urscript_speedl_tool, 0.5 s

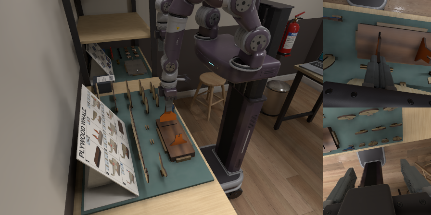R 7 396 1033, 0 100 0, -27 0 96, 94. L 27 559 754, 0 100 0, 21 0 -98, 4. Base. Camera 708, -1 59 80, 100 1 0

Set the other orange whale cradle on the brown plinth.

speedl(in_tool([0.000, 0.000, 0.000, 0.00, 0.00, 0.00]), a=5) # right
rq_move(0) # right
speedl(in_tool([0.009, 0.003, 0.021, 0.00, 0.00, -0.09]), a=5) # left
rq_move(254) # left
set_base([0.000, 0.000, 0.000])
